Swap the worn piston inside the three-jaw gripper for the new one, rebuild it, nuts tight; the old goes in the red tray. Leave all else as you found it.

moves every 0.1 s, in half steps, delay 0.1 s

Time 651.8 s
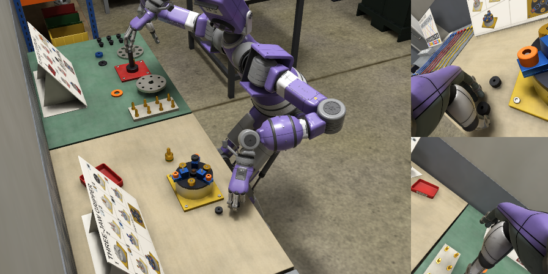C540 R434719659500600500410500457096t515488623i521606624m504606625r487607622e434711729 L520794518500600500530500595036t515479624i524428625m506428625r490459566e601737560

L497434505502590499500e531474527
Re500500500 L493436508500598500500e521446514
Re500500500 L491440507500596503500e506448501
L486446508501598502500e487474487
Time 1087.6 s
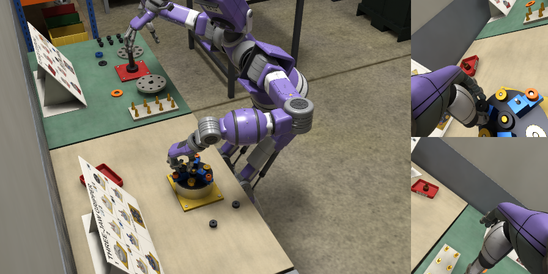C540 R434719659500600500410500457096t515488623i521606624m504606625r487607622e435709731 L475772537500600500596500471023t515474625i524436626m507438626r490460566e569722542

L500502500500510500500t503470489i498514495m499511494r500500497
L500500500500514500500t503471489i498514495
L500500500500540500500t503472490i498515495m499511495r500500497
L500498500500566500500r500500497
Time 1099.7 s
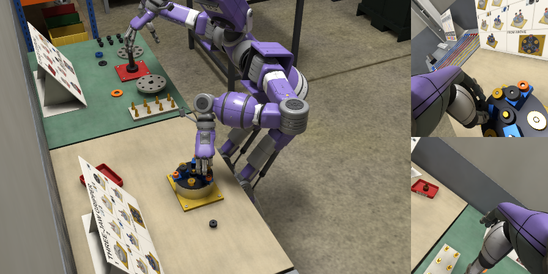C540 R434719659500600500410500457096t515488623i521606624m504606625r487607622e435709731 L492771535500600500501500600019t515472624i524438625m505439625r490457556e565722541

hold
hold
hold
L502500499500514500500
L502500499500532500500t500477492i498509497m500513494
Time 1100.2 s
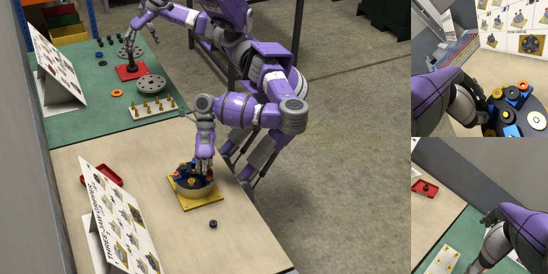C540 R434719659500600500410500457096t515488623i521606624m504606625r487607622e435709731 L492771535500600500501500600019t515472624i524438625m505439625r490457556e565722541

L500500500503566500500t501476492i498510497
L498502501503598500500t501472490i498512496m500515493
L501500502500614500500t502469487i498514495m500517491
L501500502498614501500t502465485i497515494m500518491
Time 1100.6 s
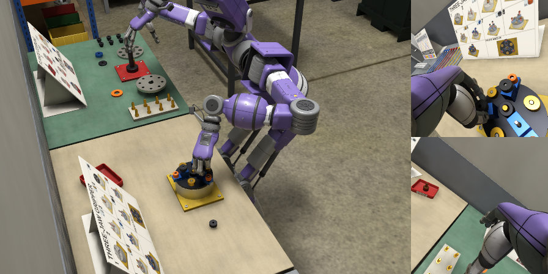C540 R434719659500600500410500457096t515488623i521606624m504606625r487607622e435709731 L491771535501600501542499591019t515472624i524438625m506439625r490457556e577725544

L500502500500608503500e555520531
L500502500501606502500
L501502502501602502500t504465485i497514495
L501502502501602502500
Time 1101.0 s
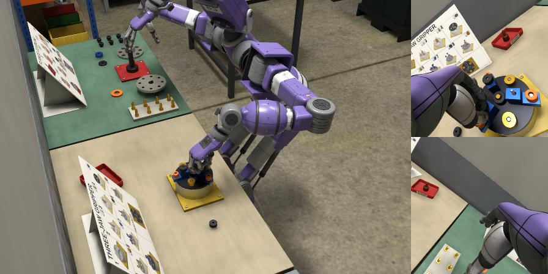C540 R434719659500600500410500457096t515488623i521606624m504606625r487607622e435709731 L491771535501600500593499536019t513472624i524439625m509438625r490457556e588728550

L500502500501602502500
L500502500502610499500
L502502499502616499500
L503502500502620499500
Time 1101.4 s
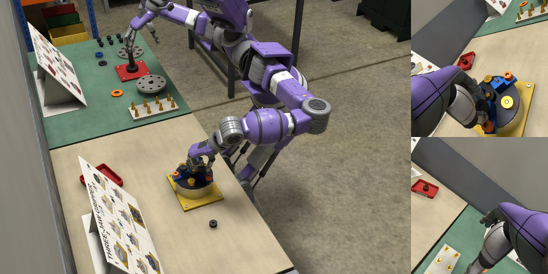C540 R434719659500600500410500457096t515488623i521606624m504606625r487607622e435709731 L491771535500600499593499464019t514472624i524438625m509438625r490457556e582726547

Re501500502 L501502502502624499500t505466485m496520490e396472467
L501502502500622500500
L502502499499622498500
L502502499500618497500t506465485e399484491
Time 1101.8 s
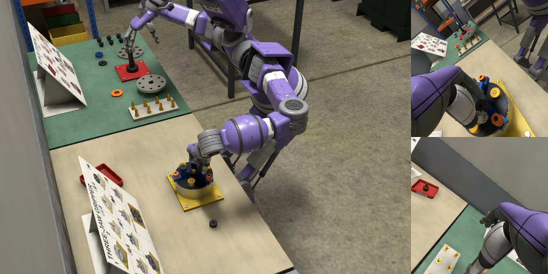C540 R434719659500600500410500457096t515488623i521606624m504606625r487607622e435709731 L491771535499600499533500406019t514472624i524439625m511438625r490457556e562722541

L502502499499622498500
L502502499499622498500e423486502
Re500502500 L502502499499618498500t507465485m494521489e437472507
L500502497499620498500e450456511
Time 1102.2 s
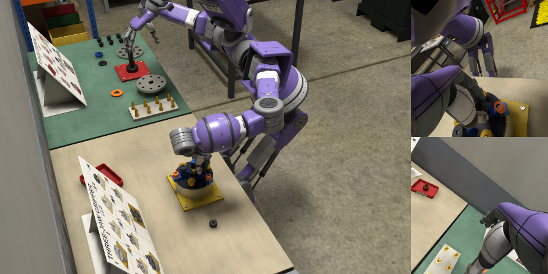C540 R434719659500600500410500457096t515488623i521606624m504606625r487607622e435709731 L492771535499600500451500413019t514472624i524439625m511438625r490457556e544719540

L500502497499614498500e466452512
L499500498499574498500
L500502500500532500500
L502502499
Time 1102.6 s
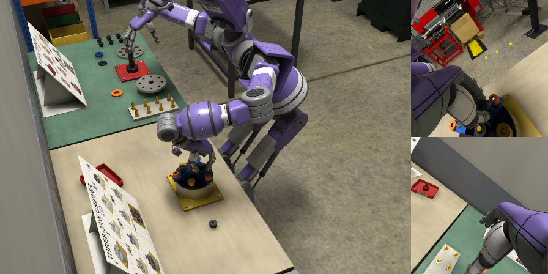C540 R434719659500600500410500457096t515488623i521606624m504606625r487607622e435709731 L492771535500600500405500468019t517472624i523438625m509439624r490457556e537711541

Li498514495m496518491
Lt502472490i499511496m497514493
L499502498500494500500t501490498i500504499m500505498
L498500501500490500500t500501500i499500500m504499500
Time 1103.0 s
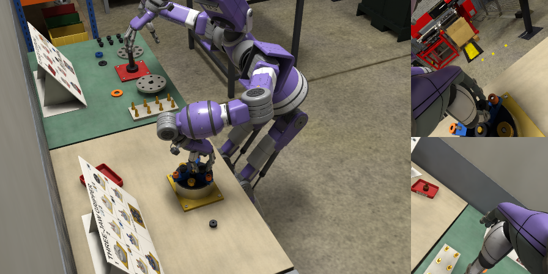C540 R434719659500600500410500457096t515488623i521606624m504606625r487607622e435709731 L492771535500600500404500471018t518472624i523438625m504441624r490457556e537711541

L500500500500482500500t499502500i499499500m502498500
L499500498500466500500t499502500i499498500m502498500
L499498498500432500500t500502500i500498500m501498500e509502498
L498498501500400500500t500504500i500494500m501493500r500501502
